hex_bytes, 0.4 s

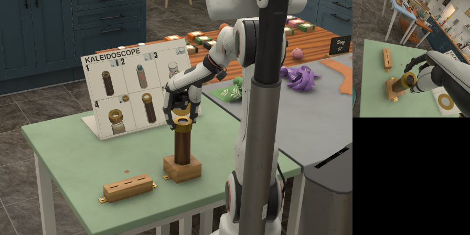R 37 851 1593, 0 100 0, -98 0 19, 14, tips -5 43 177, 48 94 178, 9 63 99, -14 58 88, -31 58 80. Camera 1043, 1 47 88, 100 -2 0

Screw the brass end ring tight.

800800800800800800F318A27C57DD75684F800800800800800800800800800800
